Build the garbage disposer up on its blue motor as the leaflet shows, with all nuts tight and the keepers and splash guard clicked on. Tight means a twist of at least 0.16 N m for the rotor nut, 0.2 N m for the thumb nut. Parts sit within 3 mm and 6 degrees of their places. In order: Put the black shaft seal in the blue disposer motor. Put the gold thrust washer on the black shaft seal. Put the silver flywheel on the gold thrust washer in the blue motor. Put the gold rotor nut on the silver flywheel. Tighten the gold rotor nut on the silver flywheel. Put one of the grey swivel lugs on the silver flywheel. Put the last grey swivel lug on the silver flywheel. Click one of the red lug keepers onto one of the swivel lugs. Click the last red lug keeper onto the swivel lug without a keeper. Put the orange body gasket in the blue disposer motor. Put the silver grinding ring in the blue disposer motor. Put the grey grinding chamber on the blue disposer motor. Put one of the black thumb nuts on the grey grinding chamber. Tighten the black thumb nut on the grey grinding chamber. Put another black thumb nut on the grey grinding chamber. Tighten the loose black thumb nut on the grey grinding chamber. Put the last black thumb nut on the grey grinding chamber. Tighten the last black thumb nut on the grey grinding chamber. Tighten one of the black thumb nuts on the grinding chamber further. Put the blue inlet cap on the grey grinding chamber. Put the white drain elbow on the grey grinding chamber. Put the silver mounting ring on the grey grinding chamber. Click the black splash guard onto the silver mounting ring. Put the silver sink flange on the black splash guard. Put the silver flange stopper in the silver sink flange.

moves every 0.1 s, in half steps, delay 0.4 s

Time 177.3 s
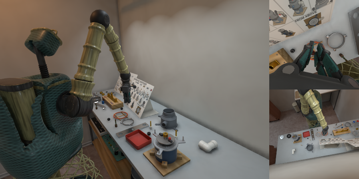C519 R477628559499600501485501401013e454471494

R584490412498450498500e561516389
R580492410498452498500e555520385
R574494408498452498500e539520392
R562494415498456498500e494496448
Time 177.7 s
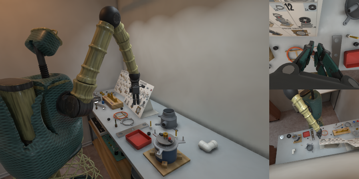C519 R496626541499600500524501403013e471472471

R550492424498462498500e451470512
R541488430498466498500e438462541
R537486426498466498500e438466541
R538486420500464498500e446474537
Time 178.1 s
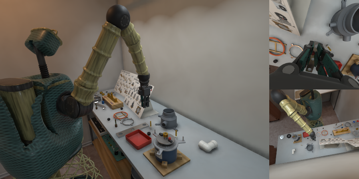C519 R512625521499600501557501418013e479476449

R536486414500462498500e451478530
R530484412498460498500e457482528
R522482409498458498500e461484526
R517482401498458498500e463486524
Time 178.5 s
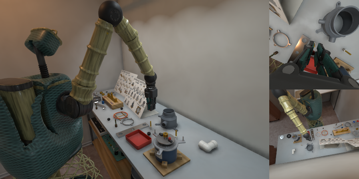C519 R521622505499600500577501436013e467469455

R513482395498456500500e467488522
R503478394498454500500e465488522
R495474392498452498500e463488524
R487474391498452498500e467490522
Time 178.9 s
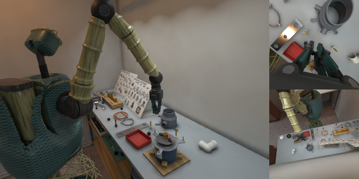C519 R527619485500600501593500462013e459465459

R485478389496452500500e475494517
R487492400496456500500e492500508
R490510420498464500500e514504499
R494524452498478500500e528508507
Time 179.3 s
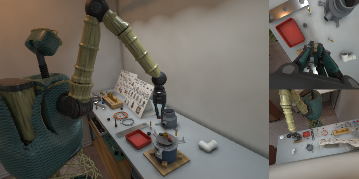C519 R528614462500600501600500496013e451463461

R497530480498490502500e533512522
R498522496e523512525
hold
hold
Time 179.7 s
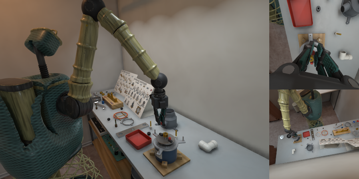C519 R526614442501600501597499526013e453463460

hold
hold
hold
R500500500
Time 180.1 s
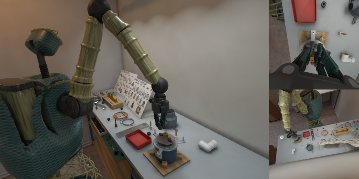C519 R525618441500600500596500528013e456465463

R500504498
R500522492e524510509
R499536488e539516518
R502538494e539518522
